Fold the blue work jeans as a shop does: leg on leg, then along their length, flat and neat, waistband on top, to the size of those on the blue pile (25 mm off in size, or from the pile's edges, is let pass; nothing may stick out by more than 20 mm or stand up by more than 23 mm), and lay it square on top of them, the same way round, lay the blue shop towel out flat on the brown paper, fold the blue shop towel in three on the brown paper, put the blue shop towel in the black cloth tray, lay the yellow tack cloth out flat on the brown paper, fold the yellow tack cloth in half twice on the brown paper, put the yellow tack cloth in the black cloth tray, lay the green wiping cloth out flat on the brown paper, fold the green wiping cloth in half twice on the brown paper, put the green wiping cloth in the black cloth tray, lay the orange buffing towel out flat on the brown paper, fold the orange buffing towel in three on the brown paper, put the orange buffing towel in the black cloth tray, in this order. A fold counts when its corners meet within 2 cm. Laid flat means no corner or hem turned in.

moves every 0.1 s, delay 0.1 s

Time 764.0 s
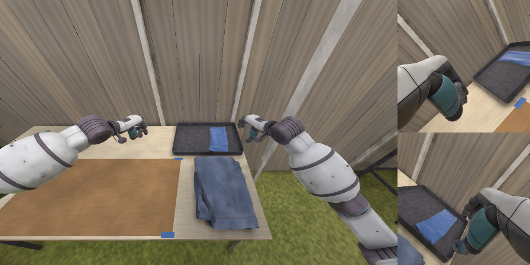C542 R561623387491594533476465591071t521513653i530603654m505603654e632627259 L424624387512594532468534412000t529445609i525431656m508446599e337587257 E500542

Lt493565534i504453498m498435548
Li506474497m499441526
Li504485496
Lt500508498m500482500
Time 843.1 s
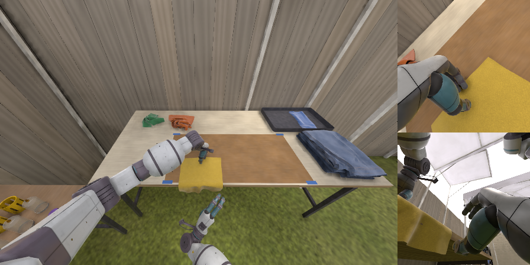C542 R523694327561498580522404480073t521511653i530605655m506605654e554666219 L505683389494598483466482408029t521467653i530417655m506417654e406627305 E500542

hold
L499503500
hold
hold
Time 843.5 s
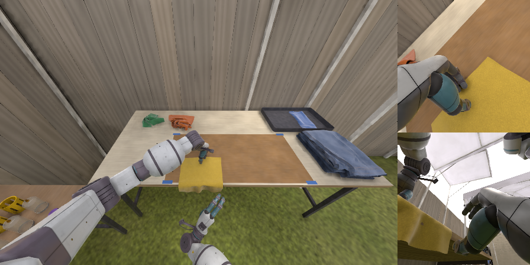C542 R523694327561498580522404480073t521511653i530605655m506605654e554666219 L505683389494598484466483408030t521467653i530416655m506417654e406627305 E500542

Li500495501
hold
hold
hold
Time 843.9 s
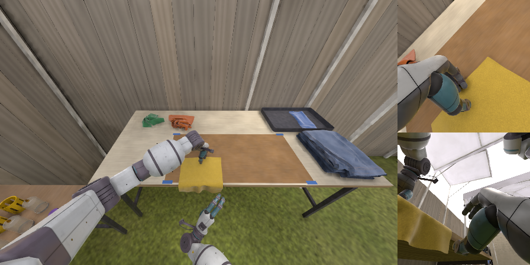C542 R523694327561498580522404480073t521511653i530605655m506605654e553666219 L505683389494598484466483408030t521467653i530416655m506417654e406627305 E500542

Li500496501
hold
hold
hold
